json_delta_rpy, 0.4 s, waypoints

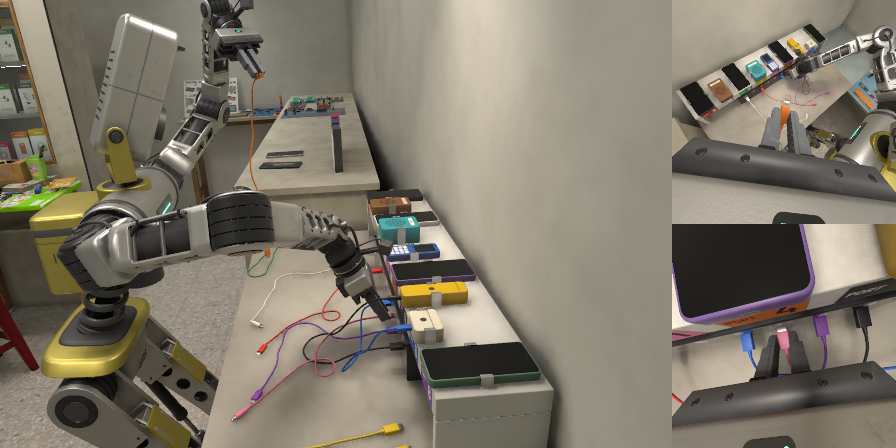R 541 -124 62, 48 -2 -88, -5 -100 0, 15. L 316 243 529, 43 -56 -71, -79 -61 0, 11. Base. Camera 393 -988 610, 7 93 -37, 99 -10 -6

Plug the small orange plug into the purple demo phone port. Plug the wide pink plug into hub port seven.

{"right": {"position": {"x": 4.8, "y": 0.3, "z": 0.0}, "rotation": {"roll": 0.0, "pitch": -0.3, "yaw": 0.0}, "grip": 0.00}, "left": {"position": {"x": 0.4, "y": 0.0, "z": -0.1}, "grip": 0.00}}
